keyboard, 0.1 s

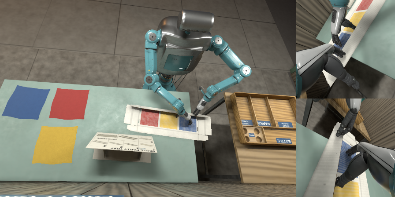R 452 1261 410, -1 100 -7, 90 -2 -43, 96, tips 15 -10 122, 21 106 124, 4 107 125. L 570 1222 509, 8 98 17, 43 -19 88, 96, tips 15 12 123, 21 -106 124, 4 -106 125. Base. Camera 2076, 11 90 42, 99 -13 0

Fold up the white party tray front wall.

R> x9 L> r1 w3
